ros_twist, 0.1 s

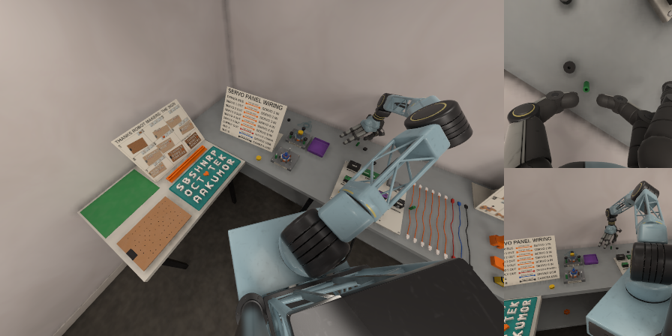R 589 -695 62, 1 -1 -100, 17 99 0, 28, tips 0 -27 158, 30 124 157, 0 24 160, -30 125 157. Base. Camera 9 186 871, 54 -13 -83, -24 -97 0

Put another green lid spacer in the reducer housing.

twist: {linear: {x: 0.004, y: -0.003, z: -0.067}, angular: {x: 0.00, y: 0.00, z: 0.00}}
gripper: {position: 0.023}
thumb: {thumb_x: 0.000, thumb_y: 0.024, thumb_z: 0.000}
index: {index_x: 0.000, index_y: 0.000, index_z: 0.000}
middle: {middle_x: 0.000, middle_y: -0.030, middle_z: 0.001}
ring: {ring_x: 0.000, ring_y: 0.000, ring_z: 0.000}
cmd_vel: {linear: {x: 0.000, y: 0.000}, angular: {z: 0.00}}
